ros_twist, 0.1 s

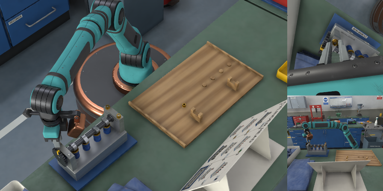R 190 -839 176, 0 0 -100, -41 91 0, 18. Camera 888 -1549 1533, -29 57 -77, 90 43 -2

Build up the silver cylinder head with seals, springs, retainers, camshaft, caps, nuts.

twist: {linear: {x: 0.004, y: 0.001, z: -0.025}, angular: {x: 0.03, y: 0.02, z: 1.01}}
gripper: {position: 0.018}
